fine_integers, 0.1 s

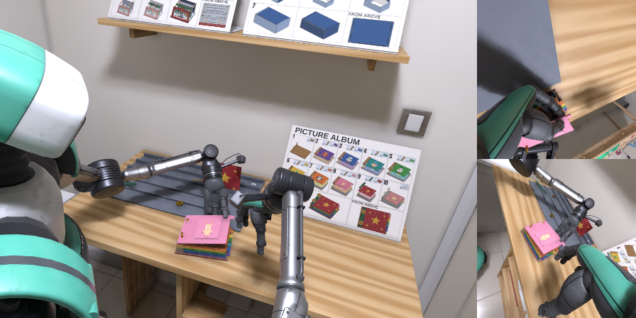R 481 19 168, -1 -2 -100, 6 100 -2, 86, tips 16 -4 124, 24 97 126, 6 97 125, -10 41 66, -21 39 60. L 511 219 71, -26 -96 -6, -15 -2 99, 0, tips 15 -39 124, 24 -54 125, 6 -55 125, -10 -43 56, -22 -42 51. Base. Camera 147 -502 679, 42 78 -45, 89 -44 8
48149,1928,16754,-899,-31322,269,8582,1550,-361,12435,2374,9694,12553,609,9749,12534,-974,4073,6575,-2141,3889,5956,51090,21897,7106,16008,-3302,-926,44,1481,-3900,12422,2397,-5367,12548,602,-5521,12468,-989,-4295,5595,-2196,-4200,5079,0,0,0

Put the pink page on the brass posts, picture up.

48141,1924,16763,-899,-31325,270,8550,1555,-354,12438,2370,9707,12551,604,9763,12534,-975,4076,6591,-2091,3920,5966,51106,21907,7118,16005,-3293,-924,409,1481,-3700,12422,2371,-5491,12541,602,-5821,12468,-1000,-4319,5590,-2144,-4157,5109,-3,8,4
